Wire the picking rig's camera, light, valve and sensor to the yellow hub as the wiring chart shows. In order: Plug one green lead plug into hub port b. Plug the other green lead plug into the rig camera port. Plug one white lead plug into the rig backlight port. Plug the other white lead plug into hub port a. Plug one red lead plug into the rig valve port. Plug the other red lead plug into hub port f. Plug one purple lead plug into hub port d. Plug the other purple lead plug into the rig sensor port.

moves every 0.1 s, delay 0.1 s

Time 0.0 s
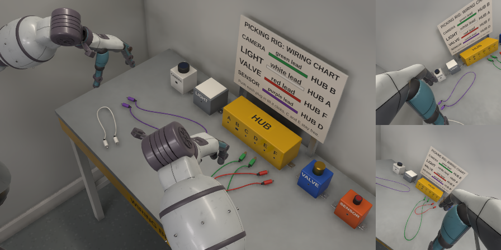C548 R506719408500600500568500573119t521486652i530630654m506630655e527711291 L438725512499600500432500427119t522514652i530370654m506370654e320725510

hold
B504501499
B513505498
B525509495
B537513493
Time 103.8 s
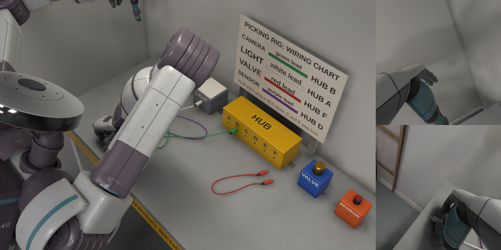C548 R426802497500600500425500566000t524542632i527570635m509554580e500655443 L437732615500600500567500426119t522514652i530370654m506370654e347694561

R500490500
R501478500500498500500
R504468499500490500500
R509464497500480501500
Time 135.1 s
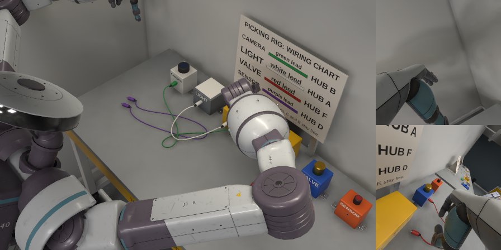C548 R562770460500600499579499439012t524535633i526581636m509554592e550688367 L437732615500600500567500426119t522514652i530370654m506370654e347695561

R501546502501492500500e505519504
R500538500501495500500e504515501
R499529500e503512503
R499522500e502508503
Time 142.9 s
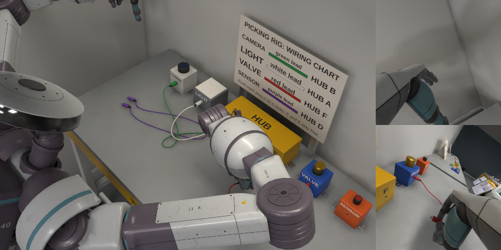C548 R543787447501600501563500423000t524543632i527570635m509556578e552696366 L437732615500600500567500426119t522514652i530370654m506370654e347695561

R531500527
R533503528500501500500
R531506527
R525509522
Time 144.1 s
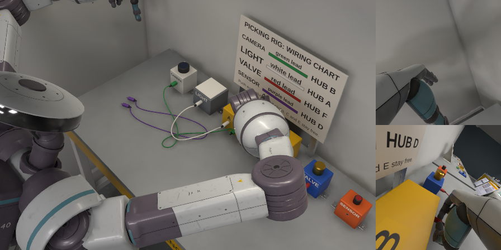C548 R567792468501600500563500422000t524543632i527570635m509556578e552699383 L437732615500600500567500426119t522514652i530370654m506370654e347695561

R502501502
R502500501
hold
hold
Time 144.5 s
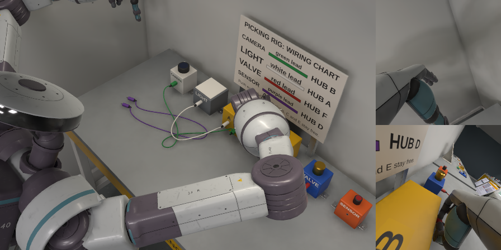C548 R568792469501600500563500422000t524543632i527570635m509556578e552699384 L437732615500600500567500426119t522514652i530370654m506370654e347695561

hold
R501500501500501500500t503512495i502489494m500500501
R502500502500502500500t504516492i503485491
R503500503500503500500
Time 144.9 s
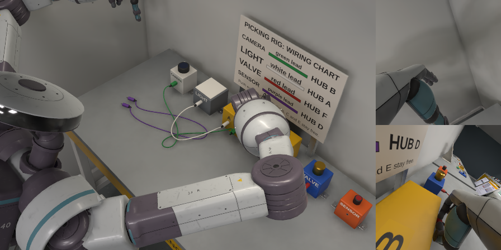C548 R568792469501600500562500422000t524543632i527570635m509556579e552699384 L437732615500600500567500426119t522514652i530370654m506370654e347695561

R504501504500504500500t504516493i503483491
R504500505500503500500m500500499
R504500505499503500500
R505500504i504483490
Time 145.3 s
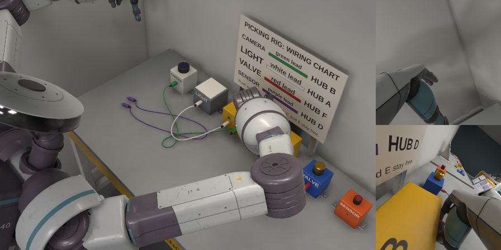C548 R569792470501600500558500419000t523544632i527570636m509556579e552700386 L437732615500600500567500426119t522514652i530370654m506370654e347695561

R505501505
R506501506
R506501506
R505501505
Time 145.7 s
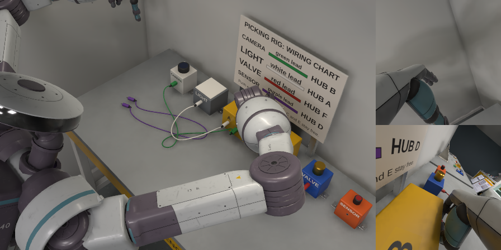C548 R570792471501600500557499418000t522545632i527571636m509556578e552700387 L437732615500600501567500426119t522514652i530370654m506370654e347695561

R506501505
R507501506t505516492
R508501507
hold
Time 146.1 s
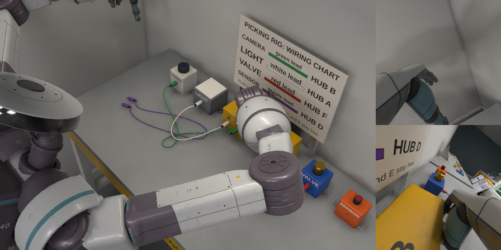C548 R570792471501600500557499418000t521545632i527571636m509556578e552701388 L436732615500600501567500426119t522514652i530370654m506370654e347695561

R505501505
hold
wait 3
R503501503500500501500t503508496i502491495
R502501501t500499500i500499500
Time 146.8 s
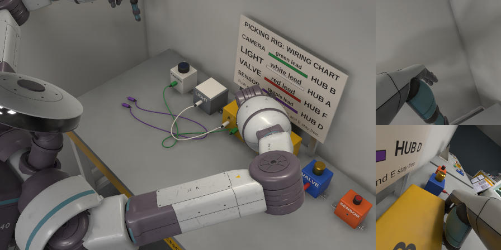C548 R570792472501600500557499418000t520545632i527571636m509556578e552701388 L437732615500600501567500426119t522514652i530370654m506370654e347695561

Ri500501500
R501499501
R498490499t501500500i500501500
R494478495t501499500
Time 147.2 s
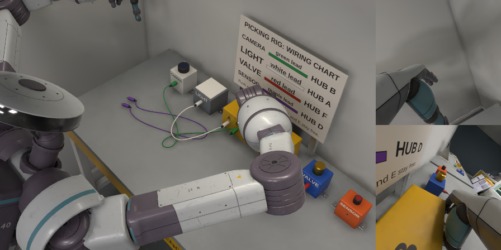C548 R570792472500600500557500418000t519543632i527572636m509556578e552701388 L437732615500600500567500426119t522514652i530370654m506370654e347695561

R484468488500499500500t500495500i499505499m500500502
R473466483500497500500t502491501i499509499m500499507e497477481
R460470492499492500500t503493501e492466492
R449477507498486500500t503497501m500500507e488464510
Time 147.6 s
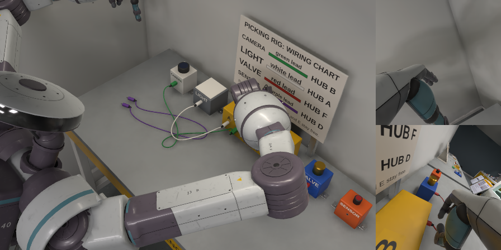C548 R564780467501600500559500419007t520539632i526577635m509555581e551694381 L437732615500600500567500426119t522514652i530370654m506370654e347695561

R445486522498479499500i500501500m500500507e489476522
R446494531498475499500t501500500m499500507e490485529
R448498534498473499500e489488534
R449499535498473499500m500500502e488490536
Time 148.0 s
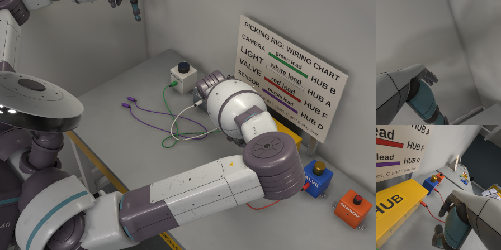C548 R542773474503600499579497439012t523536633i526581635m509555591e546683389 L437732615500600500567500426119t522514652i530370654m506370654e347695561

R450499536499473499500e487492536
R450500537500473499500e486493535
R449500536500473499500
R449500536500473499500
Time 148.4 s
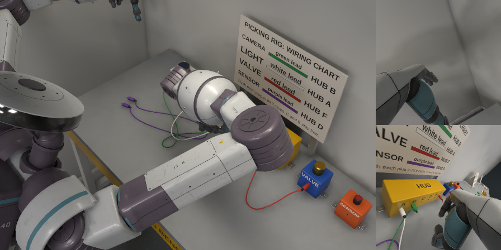C548 R523773487506600498595494470012t524535633i526581635m509555593e541678404 L437732615500600500567500426119t522514652i530370654m506370654e347694561

R450500536500473498500
R450501536501473498500
R450501536501473499500e487505529
R450500536501473499500
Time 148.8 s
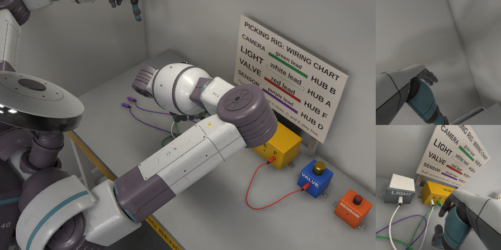C548 R499773505510599500598490515012t524535633i526581635m509555593e533677419 L437732615500600500567500426119t522514652i530370654m506370654e347694561

R450500537502473499500
R450500537503473499500
R451502536503473499500
R451505535502473499500e485504523
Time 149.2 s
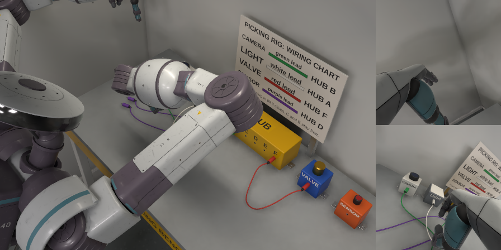C548 R477773520512599505585487552012t524535633i526581635m509555593e526678432 L437732615500600500567500426119t522514652i530370654m506370654e347695561

R452510535502473500500e485507523
R454516535503473500500e488513522
R460523531503477500500
R466528525503482500500
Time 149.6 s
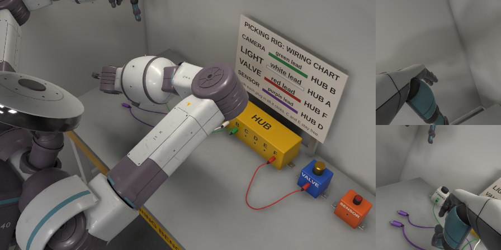C548 R456777535511599511558485580012t524535633i526581635m509555593e519681443 L437732615500600500567500426119t522514652i530370654m506370654e347695561

R475530520502488501500
R482530514502494501500
R488525510501498501500
R492519506501499501500e499523509
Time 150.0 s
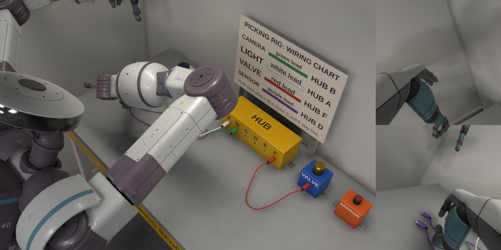C548 R444789544509599514541483589012t524535633i526581635m509555593e514691452 L437732615500600500567500426119t522514652i530370654m506370654e347695561

R497510504e503517503
Re502510501
hold
hold
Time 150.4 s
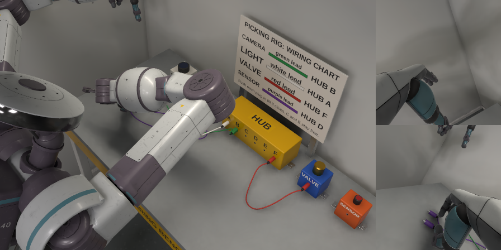C548 R442795546508599515541483590012t524535633i526581635m509555593e514697454 L437732615500600500567500426119t522514652i530370654m506370654e347695561

hold
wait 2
R500500500
R499501500
R498503499500499500500
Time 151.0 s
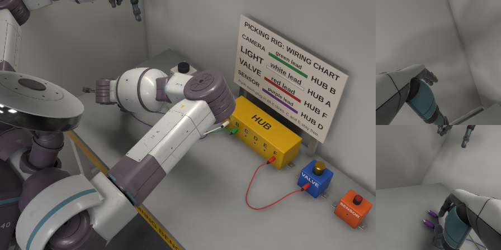C548 R442795546508598515541483590012t524535633i526581635m509555593e514697454 L437732615500600500567500426119t522514652i530370654m506370654e347694561

R497505499e501507501
R497505500500499500500e504513500
R497504500e507519499
R498504500500499500500e506517499
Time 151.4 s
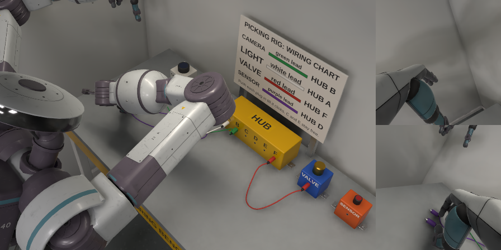C548 R441796546508599515540483590012t524535633i526581635m509555593e515701455 L437732615500600500567500426119t522514652i530370654m506370654e347695561

R498504500e503510500
R497505500
R497504501
R498505501
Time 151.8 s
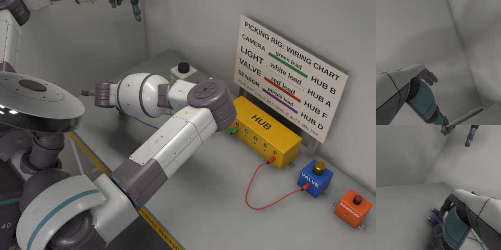C548 R440798546507599515539483591012t524535633i526581635m509555593e516706455 L437732615500600500567500426119t522514652i530370654m506370654e347695561

R499505500
R499505500
R499505500
R499505501
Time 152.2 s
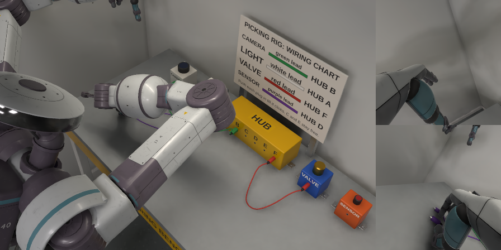C548 R439800546508599515539483591012t524535633i526581635m509555593e515707456 L437732615500600500567500426119t522514652i530370654m506370654e347695561

R499505500e502511500
R500500500e500500500
Rt501499501
hold
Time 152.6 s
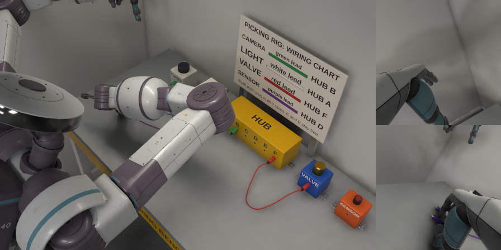C548 R439801546507599515539483591011t523536632i526581635m509555593e516709456 L437732615500600500567500426119t522514652i530370654m506370654e347695561

hold
hold
hold
R499500500
R498500497
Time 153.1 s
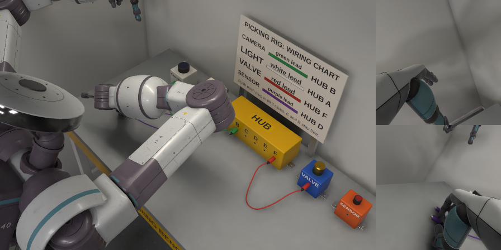C548 R439801546508599515539483591012t524536633i526581635m509555593e515708456 L437732615500600500567500426119t522514652i530370654m506370654e347695561

R497500495
R497501493498500501500
R496501493496500502500
R497501494493500503500
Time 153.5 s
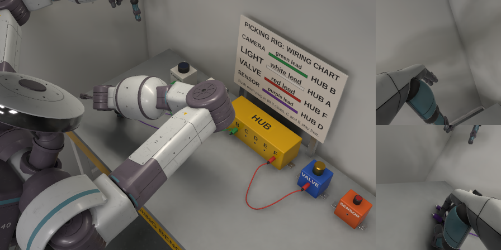C548 R438801544507599514539485591012t524536633i526581635m509555593e515708456 L437732615500600500567500426119t522514652i530370654m506370654e347695561

R498502496491500504500
R499502498492500504500
R500501500493500503500
hold
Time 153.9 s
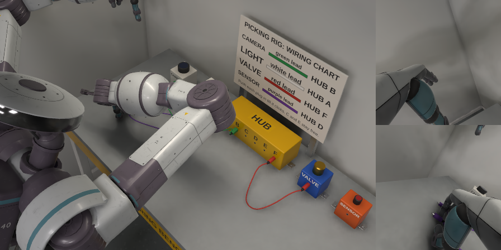C548 R437802542502600502540497592012t524536633i526581635m509555593e516707455 L437732615500600500567500426119t522514652i530370654m506370654e347695561

hold
hold
Rt500501500i500499500
Rt500505500i500495500
hold
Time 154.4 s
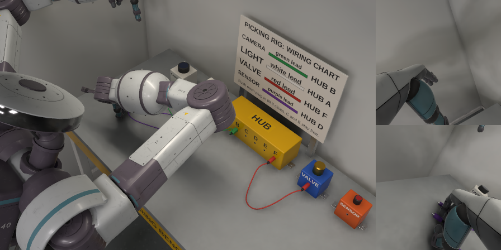C548 R437802542501600500540500592011t524536633i526581635m509555593e516707455 L437732615500600500567500426119t522514652i530370654m506370654e347695561

Ri501496500
Ri501496500
Rt500501500i501496501
Rt500502500i500496501
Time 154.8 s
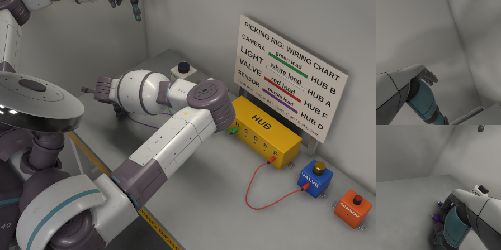C548 R437802542501600500540500592004t524540633i527575635m509555593e516707455 L437732615500600500567500426119t522514652i530370654m506370654e347695561

Rt500504500i500496500
Rt500499500i500499500
Rt500502498i500497498m500500499
Rt501505497i501495497m500499496
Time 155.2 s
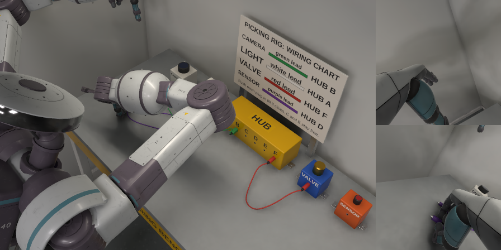C548 R437802542501600500540499592002t524541634i527572636m509555593e516707455 L437732615500600500567500426119t522514652i530370654m506370654e347695561

R500501500t501508496i501493496
R500501500i501494497m500500496
Rt501508497i501493497m500500496
R500501500m500500496
